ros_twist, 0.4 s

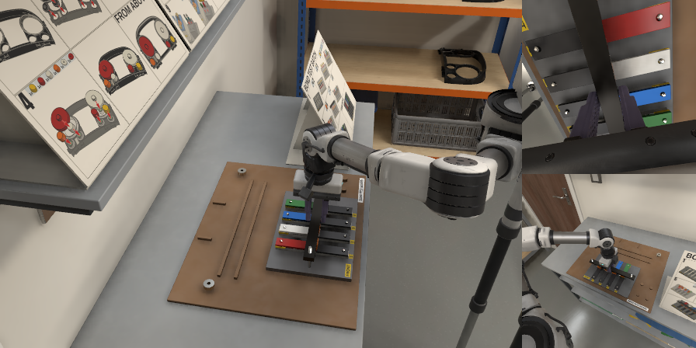R 642 58 71, 0 0 -100, 100 -1 0, 27. Base. Camera 573 1006 915, 17 -78 -60, -98 -20 -2

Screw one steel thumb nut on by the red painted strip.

twist: {linear: {x: -0.001, y: -0.002, z: 0.017}, angular: {x: 0.00, y: 0.00, z: 0.00}}
gripper: {position: 0.039}
cmd_vel: {linear: {x: 0.000, y: 0.000}, angular: {z: 0.000}}
